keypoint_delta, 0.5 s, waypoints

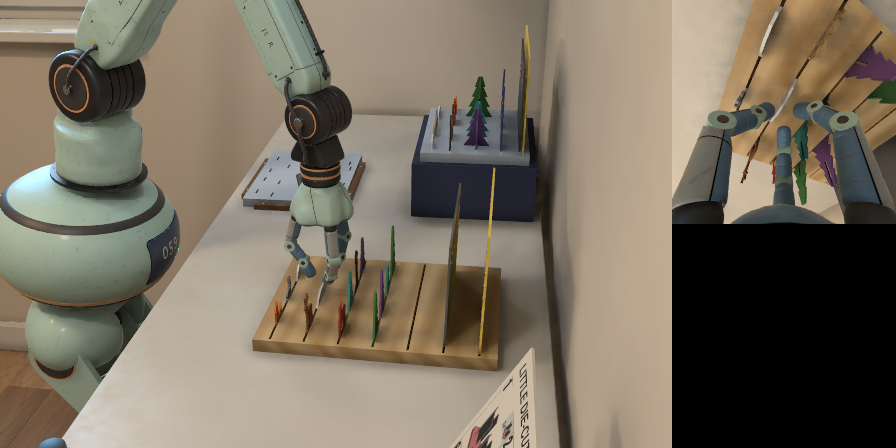R -36 647 1208, 0 100 0, 98 0 -19, 24, tips 0 -20 147, 17 10 147, -17 10 146. Base. Camera 712, -1 43 90, 100 3 0

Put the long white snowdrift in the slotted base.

R498529497503499500502499500i500500500m500500500 B500500500
